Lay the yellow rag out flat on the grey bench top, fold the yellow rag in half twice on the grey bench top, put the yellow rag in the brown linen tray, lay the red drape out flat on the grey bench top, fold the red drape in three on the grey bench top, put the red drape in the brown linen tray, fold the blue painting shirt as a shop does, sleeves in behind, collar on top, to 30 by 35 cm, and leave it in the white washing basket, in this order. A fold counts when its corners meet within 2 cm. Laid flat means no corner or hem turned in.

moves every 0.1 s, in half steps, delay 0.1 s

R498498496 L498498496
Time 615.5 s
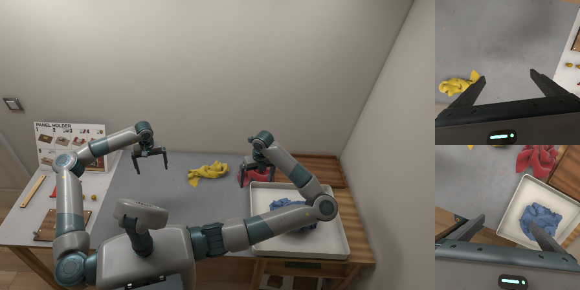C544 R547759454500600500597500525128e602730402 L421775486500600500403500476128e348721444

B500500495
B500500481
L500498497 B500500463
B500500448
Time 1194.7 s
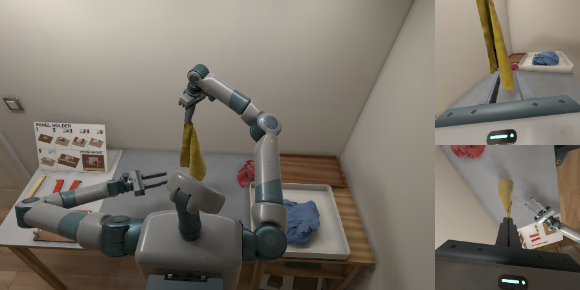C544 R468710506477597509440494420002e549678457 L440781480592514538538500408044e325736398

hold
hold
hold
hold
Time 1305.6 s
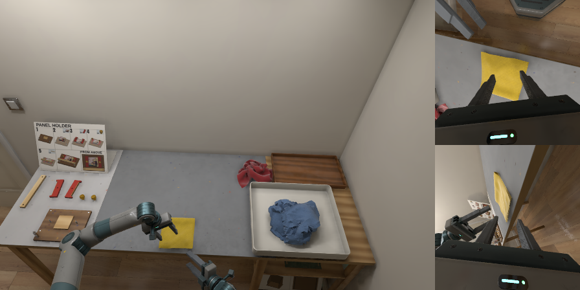C544 R470824393436532570498590456054e569831289 L446819420520597510405522476070e357780392

R491506492510504498500 L528512514493534526500e567436536
R488510489510504498500e450532457 L526518516491534524500
R481522480507504498500e438536441 L523534516491530522500
R474532469507504498500e426538427 L518550513492526517500
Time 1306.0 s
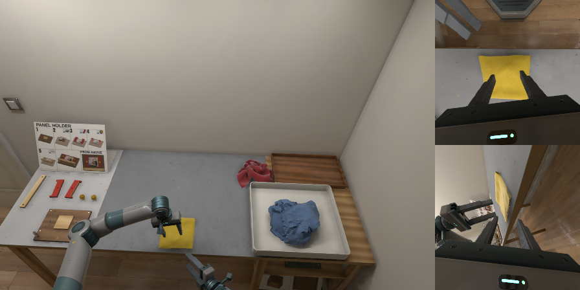C544 R468825392438530573498592461054e561836282 L450822423506600503400506495070e368772397

R471536466e430532428 L512554508495518512500
R476530470 L504548504
R484516482 L501530501
L500516500
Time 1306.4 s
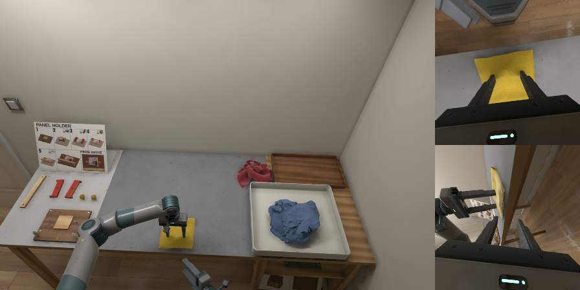C544 R465830388439528574498593463054e553840273 L452830425500600500400500504070e373773397

R496502496
hold
hold
hold
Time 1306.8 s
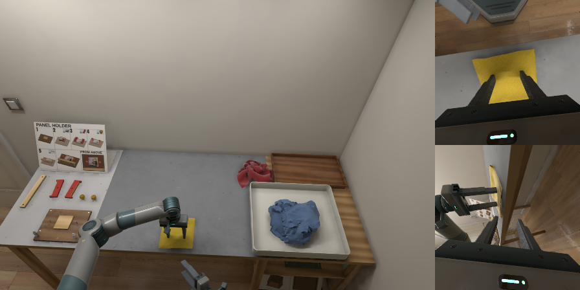C544 R464832387439528574498593463054e551841271 L453832425500600500400500505070e373774397

hold
hold
L496498499
hold
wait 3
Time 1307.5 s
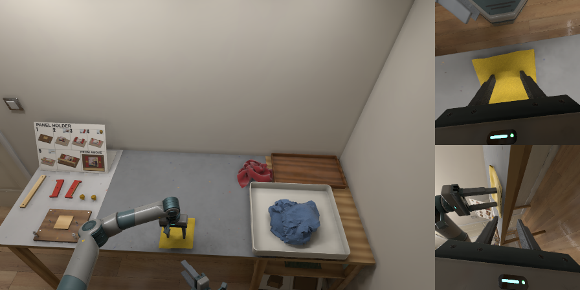C544 R464832387439528574498593463054e551840271 L452832425500600500400500505070e373774397

hold
L499500499
L499502499
L499504499
L499504499
L499504499
hold
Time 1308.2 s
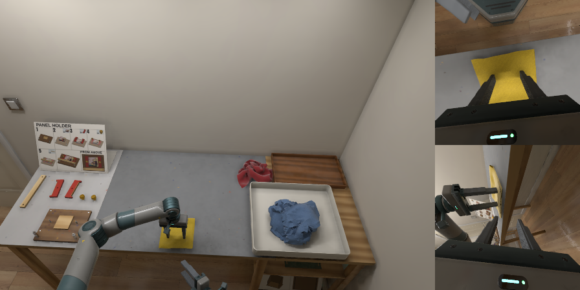C544 R464832387439528574498593463054e551840271 L452833425500600500400500505070e373775397

hold
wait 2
L500500494
L499502489
L498502479
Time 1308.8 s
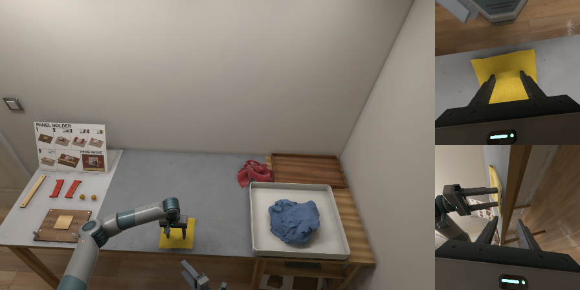C544 R464832387439528574498593463054e551840271 L452833425500600500400500505070e373775397

L497502468
L497502459
L496502456
L496502453
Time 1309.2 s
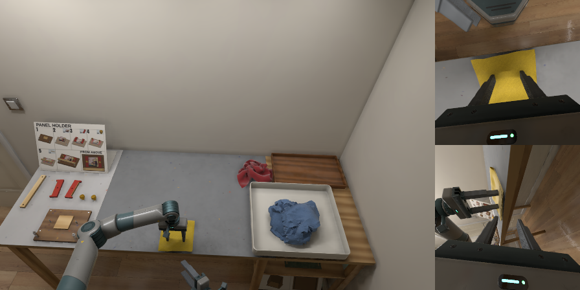C544 R464832387439528574498593463054e551840271 L452833420500600500400500504070e371776396

L496502453
L498502458
L498502466
hold
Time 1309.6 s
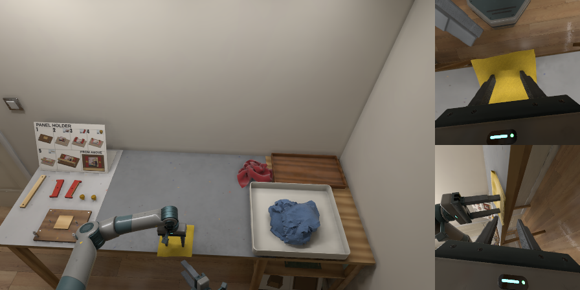C544 R464832387439528574498593463054e551840271 L452833413500600501400500504070e370777395

hold
L498502493
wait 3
L498502496
L498502493
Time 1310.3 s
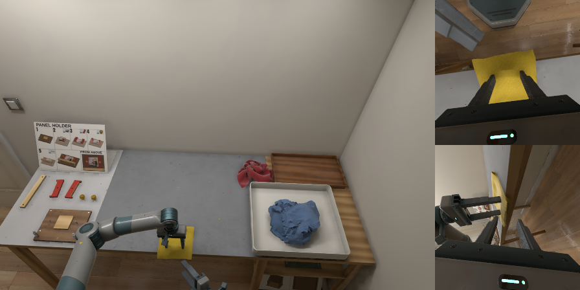C544 R464832387439528574498593463054e551840271 L452833412500600500400500504070e369778395

L499502489
L498502485
L498502485
L498502485
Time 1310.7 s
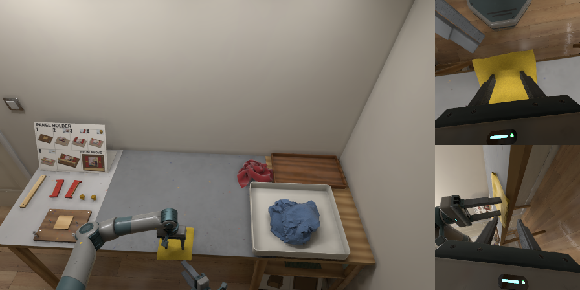C544 R464832387439528574498593463054e551840271 L452833411500600500400500504070e369778395

hold
hold
hold
hold
R494502500500500500496e481508497
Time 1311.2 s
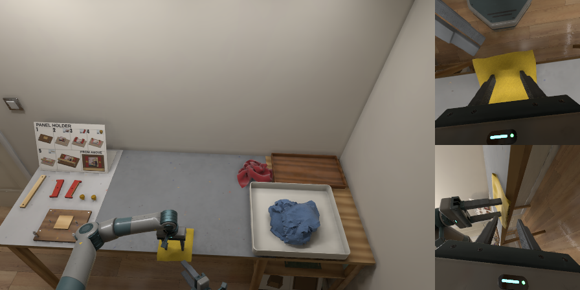C544 R464832387439528574498593463054e551840271 L452833410500600500400500504070e369778395

R489504503
R482508511e450522498
R477512517500500497500e438528503
R471512520e428530505
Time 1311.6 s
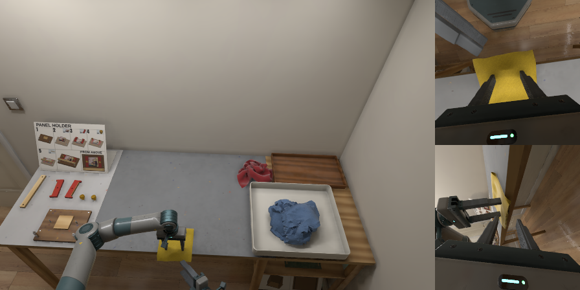C544 R462833388439528574498593463050e545843271 L452833410500600500400500504070e369778395

R467512521
R467510524
R467508524
R470502527
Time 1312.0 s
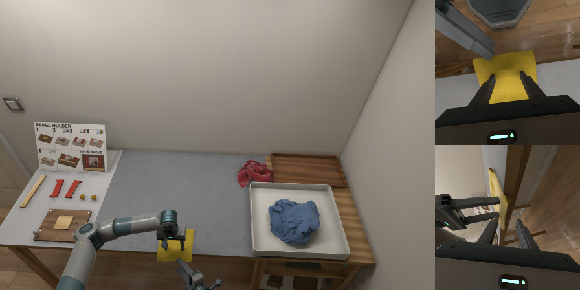C544 R457835392439529574499593463050e537846272 L452833410500600500400500504070e369778395

R472498528
R472498528
R472496528
R472498528
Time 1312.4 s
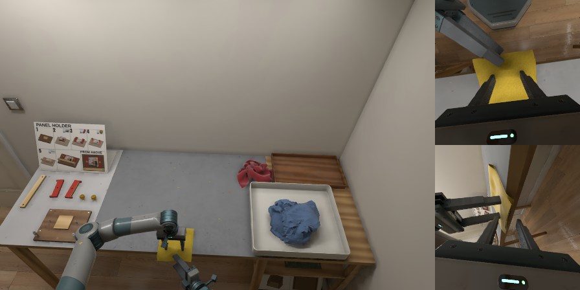C544 R452835397439529574499593463050e531849279 L452833410500600500400500504070e369778395

R474496528
R479490527
R483484522
R489472515
